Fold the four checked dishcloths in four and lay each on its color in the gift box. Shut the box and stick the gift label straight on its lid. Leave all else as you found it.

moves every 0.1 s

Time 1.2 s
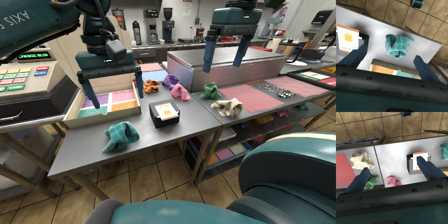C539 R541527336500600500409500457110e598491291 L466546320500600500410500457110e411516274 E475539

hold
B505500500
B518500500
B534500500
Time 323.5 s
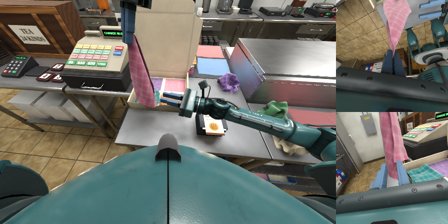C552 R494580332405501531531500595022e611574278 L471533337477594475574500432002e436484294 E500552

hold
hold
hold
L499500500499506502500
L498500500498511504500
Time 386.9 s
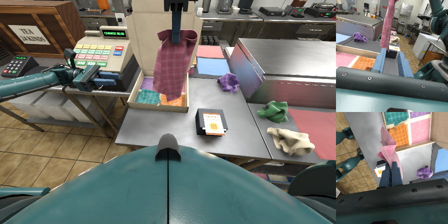C552 R506532340502599514510486598003e567482291 L451566341599500490490499401028e376543278 E500552

hold
hold
hold
hold
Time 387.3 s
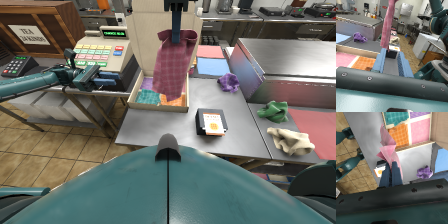C552 R506532340502599514510486598003e567482291 L451566341599500490490499401028e376543278 E500552

hold
hold
hold
L513507502500506500505
L525514504500513500500
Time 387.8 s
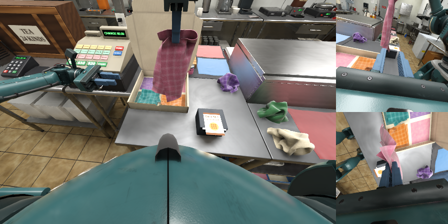C552 R506532340503599514510486598003e567483291 L453567342599500486486499401029e378543281 E500552

L531517506500516500500
L530517507500516500497
L528517507500515500500
L526517509500515500500
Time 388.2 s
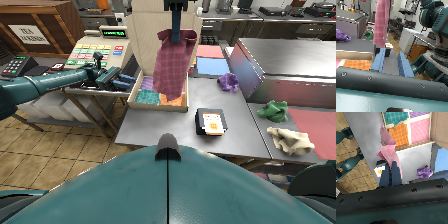C552 R506532340503599514510486598003e567482291 L466574345593500463463499407030e394549297 E500552

L526517509500515500500
L526515508500514500500
L517510504500509500500
L506503501
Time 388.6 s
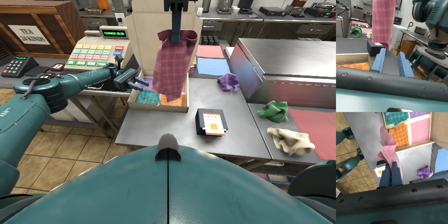C552 R506532340502599514510486598003e567482291 L476580347584499446446499416030e415555307 E500552

hold
hold
hold
hold
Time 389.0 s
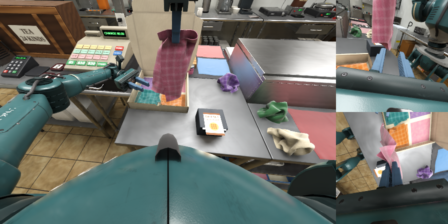C552 R506532340502599514510486598003e567482291 L476581347584499446446499416030e415555308 E500552

hold
hold
hold
hold
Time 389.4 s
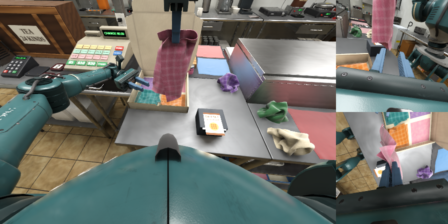C552 R506532340502599514510486598003e567483291 L476580347584500446446499416030e415555308 E500552

hold
hold
hold
hold
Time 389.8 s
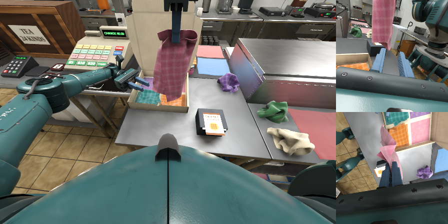C552 R506532340502599514510486598003e567482291 L476580347584500446446499416030e415555308 E500552

hold
hold
L510500494
L520501488
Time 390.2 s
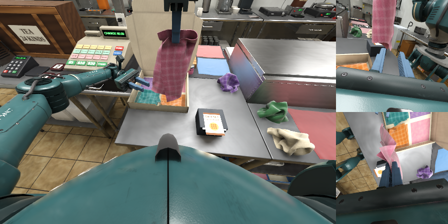C552 R506532340502599514510486598003e567482291 L478581347584499446446499416030e414555307 E500552

L525501485e492494498
L523501486
L513500492
L504500498
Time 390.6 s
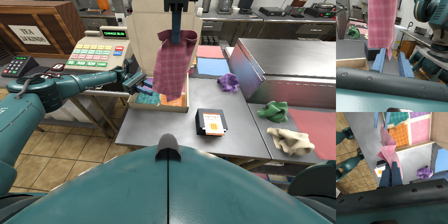C552 R506532340502599514510486598003e567483291 L487581341584499446446499416030e412554307 E500552

hold
hold
L500500500500500500470
hold
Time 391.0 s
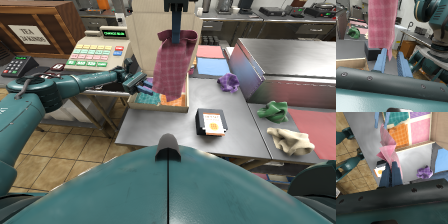C552 R506532340502599514510486598003e567483291 L487581341584499446446499416020e412554307 E500552

hold
hold
hold
hold
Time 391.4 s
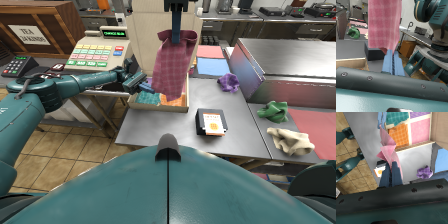C552 R506532340502599514510486598003e567483291 L487581341584499446446499416002e412554307 E500552

hold
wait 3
R501505498498500505500 L495492500504498507500
R502510495497499510500 L489484501507496513500
R503511494497499513500 L486481501508495515500
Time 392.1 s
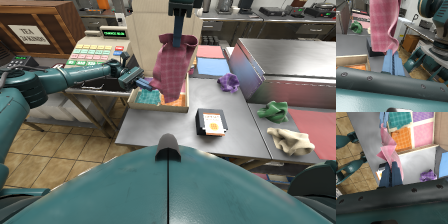C552 R506535339493599512510489599003e572484291 L484577341585513450449499414002e406548305 E500552

R502511494496500513500 L486481501508495515500
R502511494496500512500 L485481501508495516500
R502510494496499512500 L485482501508495516500
R502510494496499512500 L485482501508495515500
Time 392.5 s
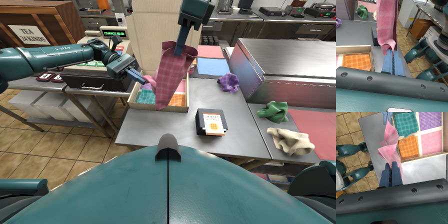C552 R507539336474596506511496599003e583490292 L477569342583539459457498410002e397534300 E500552

R502511494497499512500 L486483501508495515500
R499513495499500512500 L490484500507495515500e492471489
R497514496500501513500 L495486500505495515500e497471491
R496514496501502513500 L497487500505495515500e500474493
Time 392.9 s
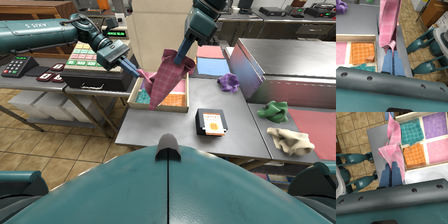C552 R507545334457590505512500599003e593497292 L473562342574560470464498407002e393521295 E500552

R496514496502502513500 L497487499505496515500e502474493
R496515496502502514500 L496486499504496515500
R496515497502502514500 L497486499504495515500
R497514497502502513500e518516495 L497486499504495515500
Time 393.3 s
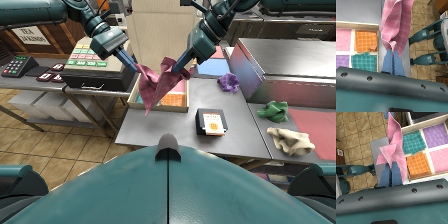C552 R505552333440579510515499599003e602504290 L472556342560577480471498404002e394510292 E500552

R496513496501502513500e516516495 L497486499505495514500
R496513496502502513500e517519495 L497486499505495514500
R496514496502502514500e515521496 L496486500504495515500
R497513496502502514500 L496486500504496515500
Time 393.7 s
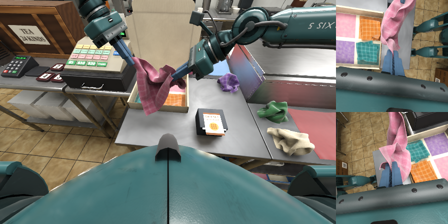C552 R503558331425565514518499598003e609512288 L470550341543590489479499402002e398500289 E500552

R497514496502502513500 L496486499505495515500
R494514496502502512500 L498488499506494514500
R491513496502503512500 L500490500508494512500
R490512496503503511500 L501491501509494512500
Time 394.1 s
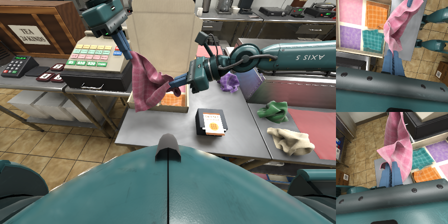C552 R500563329415550519522499598003e613520287 L470545341525597502487506401002e403491286 E500552

R490512496503503511500 L500491501509494512500
R491512496503503511500 L500491500509494512500
R491512496503504511500 L500491500509494512500
R491511496503504511500 L500491500509494512500e514486494
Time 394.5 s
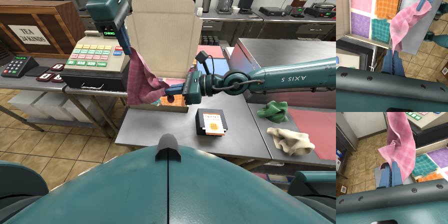C552 R497568327410536525526498596003e612524289 L469541341508599515493516402002e410483282 E500552

R490511496503503511500 L500491500509494512500e515488495
R491513496503503511500 L501491500509494512500e518486494
R492513496503503511500 L501491500509494512500e518488495
R492511495503503511500 L501490499509494512500e517491498
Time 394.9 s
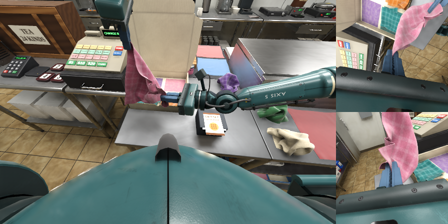C552 R492574325407518531531499595003e609529293 L470537341486594530498530405002e417477280 E500552

R491512495503503511500 L501490499509494512500e518492498
R491512496503504511500 L500489499509494512500e518492498
R492511497503504511500 L500489499509494512500e516495500
R495506498502502507500 L500493499506496507500
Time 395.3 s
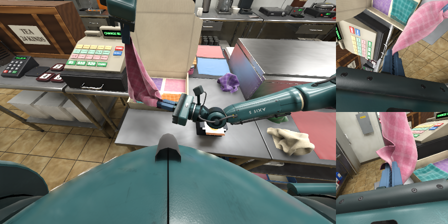C552 R489579324407501536536500593003e605541297 L470532341467586540500542409002e424474279 E500552

hold
hold
hold
hold
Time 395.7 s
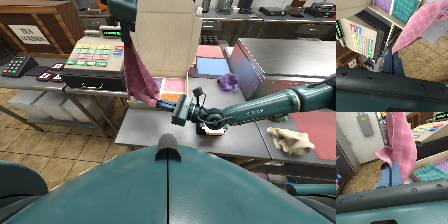C552 R488579324407500536536500593003e605542297 L470532341467585540500543410002e425474279 E500552

hold
hold
hold
hold
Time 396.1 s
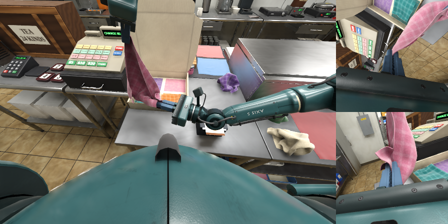C552 R489579324407501536536500593003e605542297 L470532341467585540500543410002e425474279 E500552

hold
hold
hold
hold
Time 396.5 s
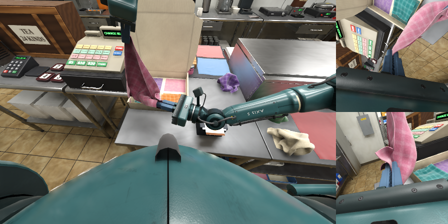C552 R489579324407501536536500593003e605542297 L470532341467585540500543410002e425474279 E500552

hold
R500500500500500500527
hold
hold
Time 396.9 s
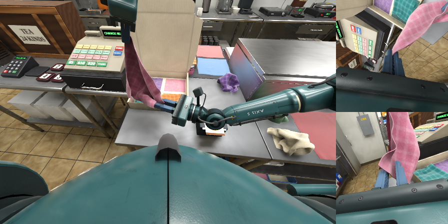C552 R489579324407501536536500593020e605542297 L470532341467585540500543410002e425474279 E500552

hold
hold
hold
hold
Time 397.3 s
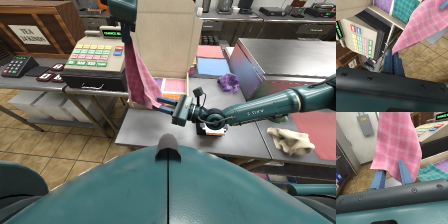C552 R489579324407501536536500593030e605542297 L470532341467585540500543410002e425474279 E500552

hold
hold
R508499499500499500500 L500501498494499501500
R517499499 L499501496488498502500
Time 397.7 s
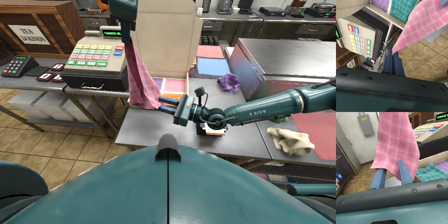C552 R490579323407501536536500593030e606542296 L470532340466587537501540408002e426474280 E500552

R520499499500498500500 L500501495485497503500
R519499499 L500501495485496503500
R519499499500498500500e516499484 L499501495486496503500
R520499499500498500500e517500482 L498500494486497503500
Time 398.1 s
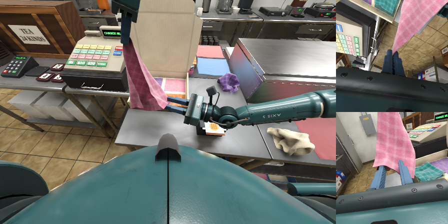C552 R500578323406501533533500594030e613541289 L469532338461591513505516401002e430477285 E500552

R520499499500498500500e514497484 L499500494485497503500
R518499499e512495486 L499500496486497502500
R511499500500499500500e508497491 L500501498492498501500
hold
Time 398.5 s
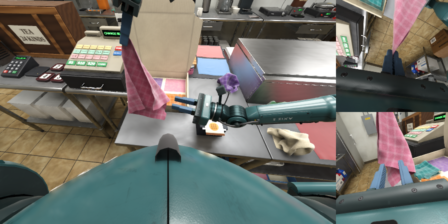C552 R506577323405501531531500595030e618539283 L469532336458591497508501400002e434480290 E500552

hold
hold
L500500500
hold
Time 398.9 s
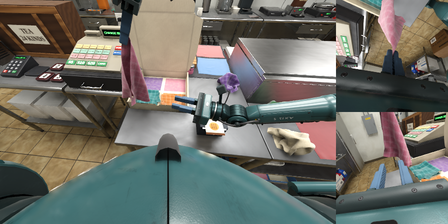C552 R506577323405501531531500595030e618539283 L469532336458591498508501400002e435480289 E500552

hold
hold
hold
hold
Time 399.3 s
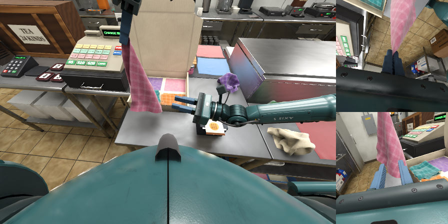C552 R506577323405501531531500595030e618539284 L469532336458591498508501400002e434480289 E500552

L500500500499500500500
hold
L500500500
hold
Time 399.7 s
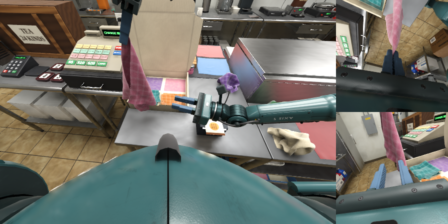C552 R506577323405501531531500595030e618539284 L469532336458591497508500400002e435480290 E500552

hold
hold
hold
hold
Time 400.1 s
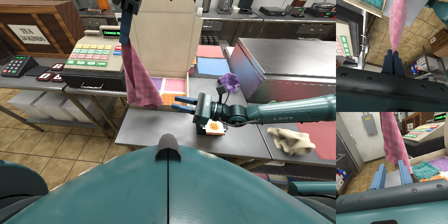C552 R506577323405501531531500595030e618539284 L469532336458591497508500400002e435480290 E500552

hold
hold
hold
hold
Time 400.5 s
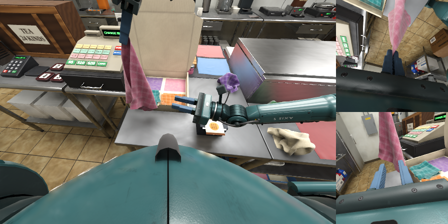C552 R506577323405501531531500595030e618539284 L469532336458591497508500400002e435480290 E500552

hold
hold
hold
hold
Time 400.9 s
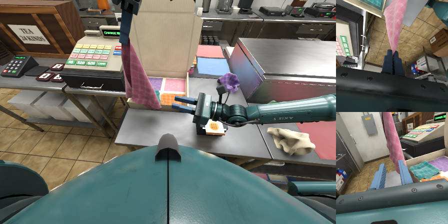C552 R506577323405501531531500595030e618539284 L469532336458591497508500400002e435480290 E500552

hold
hold
hold
hold
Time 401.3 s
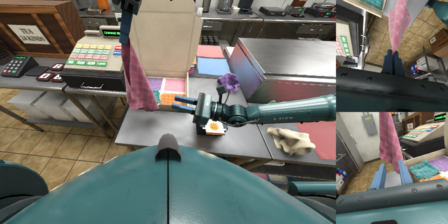C552 R506577323405501531531500595030e618539284 L469532336458591497508500400002e435480290 E500552

hold
hold
hold
hold
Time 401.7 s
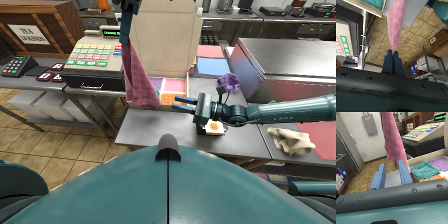C552 R506577323405501531531500595030e618539284 L469532336458591497508500400002e435480290 E500552

hold
hold
hold
hold
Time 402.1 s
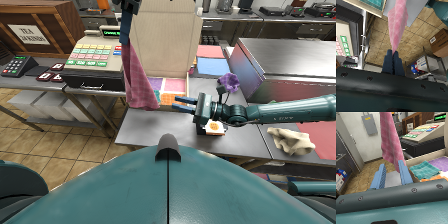C552 R506577323405501531531500595030e618539284 L469532336458591497508500400002e435480290 E500552

hold
hold
hold
hold
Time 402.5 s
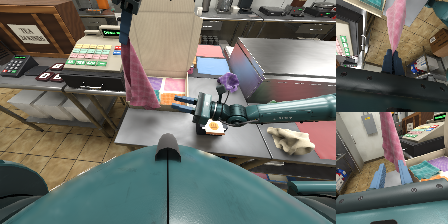C552 R506577323405501531531500595030e618539284 L469532336458591497508500400002e435480290 E500552

hold
hold
hold
hold
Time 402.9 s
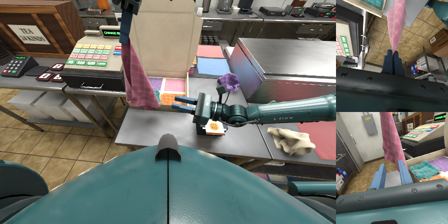C552 R506577323405501531531500595030e618539284 L469532336458591497508500400002e435480290 E500552

hold
hold
hold
hold
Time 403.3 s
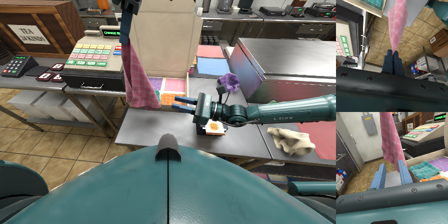C552 R506577323405501531531500595030e618539284 L469532336458591497508500400002e435480290 E500552

hold
hold
hold
hold
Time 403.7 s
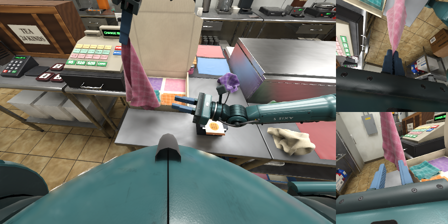C552 R506577323405501531531500595030e618539284 L469532336458591497508500400002e435480290 E500552

hold
hold
hold
hold
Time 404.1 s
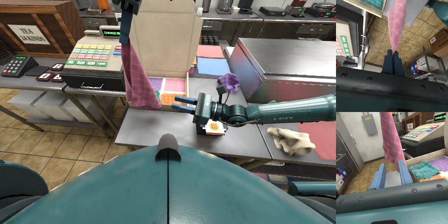C552 R506577323405501531531500595030e618539284 L469532336458591497508500400002e435480290 E500552

hold
hold
hold
hold
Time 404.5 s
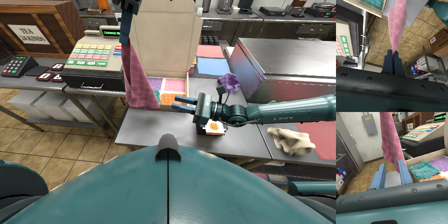C552 R506577323405501531531500595030e618539284 L469532336458591497508500400002e435480290 E500552

hold
hold
hold
hold
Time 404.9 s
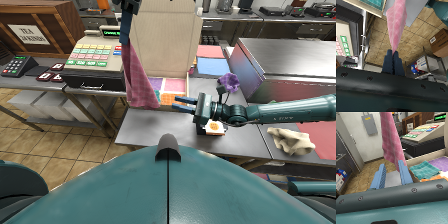C552 R506577323405501531531500595030e618539284 L469532336458591497508500400002e435480290 E500552

hold
hold
hold
hold
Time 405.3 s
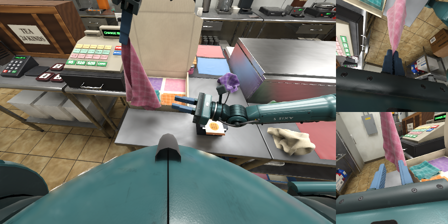C552 R506577323405501531531500595030e618539284 L469532336458591497508500400002e435480290 E500552

hold
hold
hold
hold
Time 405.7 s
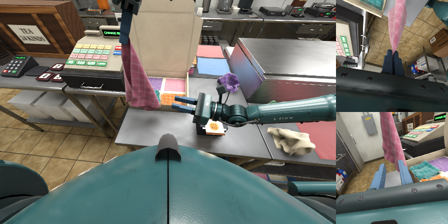C552 R506577323405501531531500595030e618539284 L469532336458591497508500400002e435480290 E500552

hold
hold
hold
hold
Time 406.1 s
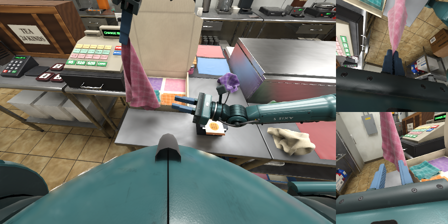C552 R506577323405501531531500595030e618539284 L469532336458591497508500400002e435480290 E500552

hold
hold
hold
hold
hold
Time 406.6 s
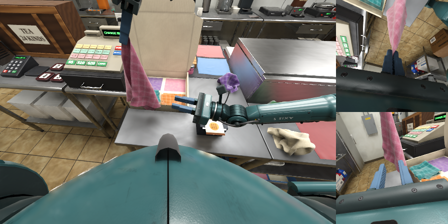C552 R506577323405501531531500595030e618539284 L469532336458591497508500400002e435480290 E500552

hold
hold
hold
hold
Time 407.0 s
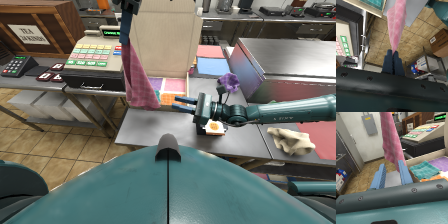C552 R506577323405501531531500595030e618539284 L469532336458591497508500400002e435480290 E500552

hold
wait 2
L500500499500494500500
L500499498500487500500
L501499498500484500500
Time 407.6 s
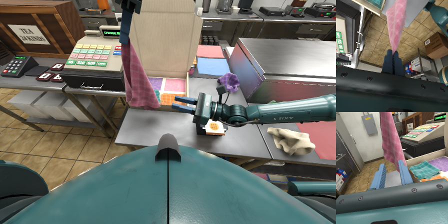C552 R506577323405501531531500595030e618539284 L469532336459591492520500402002e435480290 E500552

L501499498501484499500
L500499498501485499500
L500498498500485499500e503498500
L501499498500485499500
